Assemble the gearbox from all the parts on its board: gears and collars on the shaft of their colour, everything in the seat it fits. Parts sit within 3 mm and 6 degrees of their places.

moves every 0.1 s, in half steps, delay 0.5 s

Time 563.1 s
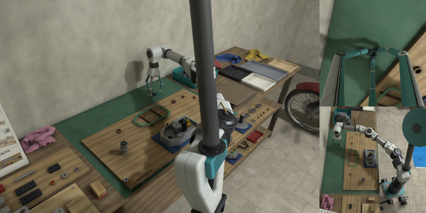C534 R496715602500600500570500429034t500477699i521512700m479512700e559642536

Rt500510496i486492495m514492495
Rt500514495i482489493m518490493
hold
Rt500512496
hold
hold
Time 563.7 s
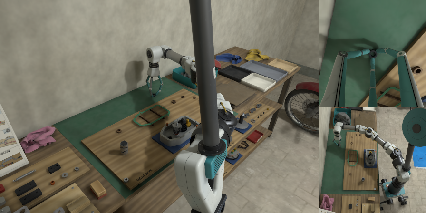C534 R496715602500600500570500429024t500483699i516509700m484510699e559642536

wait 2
R501496496
R501494496
R501492496
R501488496
R501486496
R501486496
hold
R501492496
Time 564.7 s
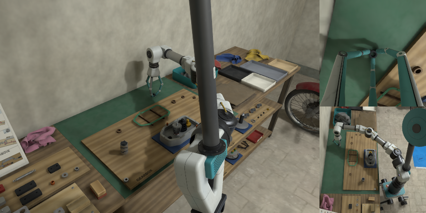C534 R496715602500600500570500429022t500484699i516509699m485509699e559642536

hold
hold
hold
R503490494i482490493m516489493
R504482490
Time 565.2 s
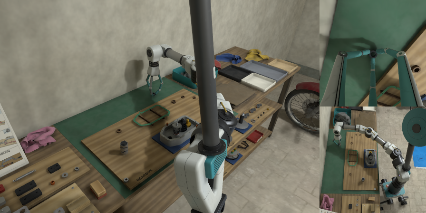C534 R496713603500600500570500429022t500484699i516509699m485509699e560641536

R507470487
R510458484
R511446480
R514438475
R517438463
R521446453499500499500
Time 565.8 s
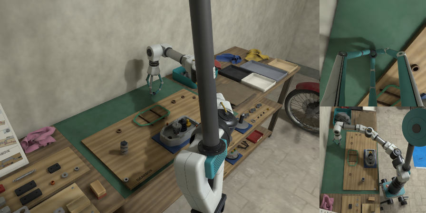C534 R497712602500600500570500429022t500484699i515509699m484509699e560641536

R524460442m517491494
R527468436e552490499
R527470431
R528470429
R528470426
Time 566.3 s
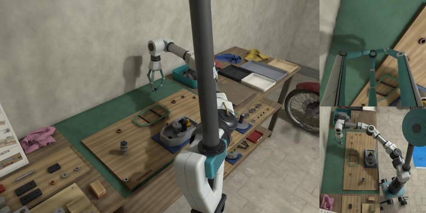C534 R499701597500600501570500429022t500484699i515509699m484509699e566637536

R528472426497500497500
R528474426
R528476429
R530476431
R531476432
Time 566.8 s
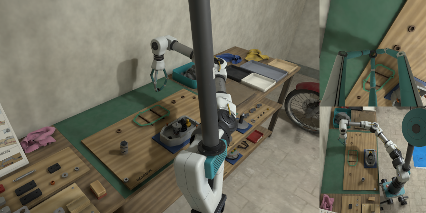C534 R505694584500600501570500429022t500484699i515509699m485509699e579634535

R530476433
R527476433497498500500
R528478432
R528478429497500497500
R530482428
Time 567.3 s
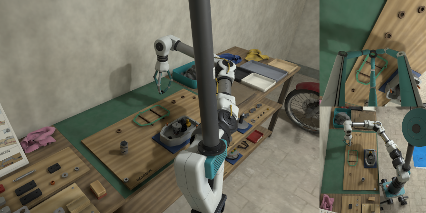C534 R511689570501600500570499429022t500484699i515509699m485509699e589636534

R530486428499500499500
R530490428
R528492426
R528492424
R527492422
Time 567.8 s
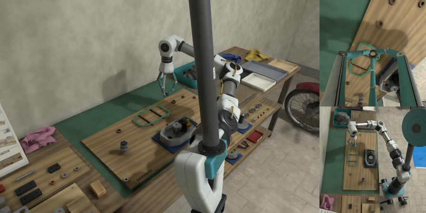C534 R516685556502600499571498429022t500484699i515509699m485509699e597639532

R528490424
R530490425
R531492426
R531494426
R530494425
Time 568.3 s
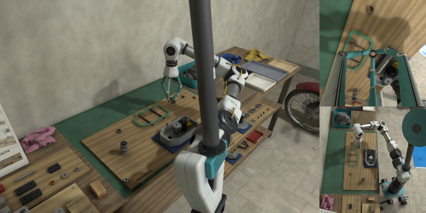C534 R522684540502600499571498429022t500484699i515509699m485509699e604642530

R528494426
R530492428
R530492431
R531492432t500511497i483489493
R528494432
